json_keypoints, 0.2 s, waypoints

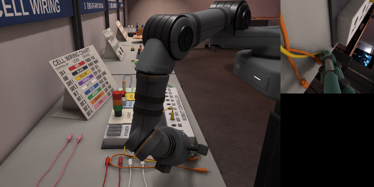R 307 73 21, -56 -61 -57, 44 -79 42, 2. Base. Camera 474 678 475, 1 -93 -37, -100 0 -2
{"arm": {"points": [373.9, 146.0, 88.7, 302.2, 82.0, 16.0, 312.0, 64.3, 25.3]}, "base": [0.0, 0.0, 0.000]}

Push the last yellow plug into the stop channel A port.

{"arm": {"points": [373.8, 145.0, 87.6, 302.5, 81.2, 14.3, 312.1, 63.8, 23.3]}, "base": [0.0, -0.2, 0.000]}
